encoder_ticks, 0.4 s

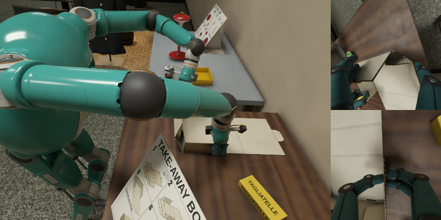R joints 116 47 -113 75 -64 49 -50, 618 -123 47, 13 17 -98, 5 -98 -17, 0, tips 0 -11 129, 12 5 129, -12 4 129. L joints 91 58 -70 93 113 -72 -67, 481 85 95, -22 -44 -87, 39 78 -50, 123, tips 0 71 145, 12 -69 147, -12 -69 147. Torso joints 428. Base. Camera 418 -649 637, 1 78 -63, 100 3 5
3369,2579,766,2897,1321,2605,1475,0,0,-11,129,12,5,129,-12,4,129,3088,2709,1249,3105,3338,1229,1280,123,0,71,145,12,-69,147,-12,-69,147,428,0,0,2048

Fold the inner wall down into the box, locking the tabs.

3423,2491,717,2874,1276,2661,1569,0,0,3,119,12,-6,123,-12,-6,123,3133,2694,1216,3129,3310,1285,1412,122,0,71,146,12,-69,146,-12,-68,147,425,0,0,2048
